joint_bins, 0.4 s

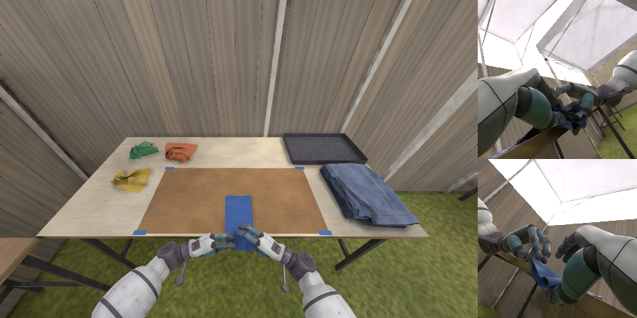R joints -11 18 -12 100 129 -52 -117, 413 -25 813, 45 78 -42, 21 37 91, 74, tips 21 11 153, 30 105 155, 6 105 155. L joints -2 33 -26 98 143 -55 -120, 387 35 822, 24 -88 -42, -11 41 -91, 0, tips 22 -45 154, 32 -63 155, 7 -63 154. Torso joints 562. Base. Head 0 42. Camera 120 0 1549, 74 0 -67, 0 -100 0

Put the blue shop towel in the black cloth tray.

124 130 129 136 127 131 131 157 128 128 128 128 128 128 128 128 128 128 128 128 128 128 128 128 0 128 128 128 128 128 128 128 128 128 128 128 128 128 128 128
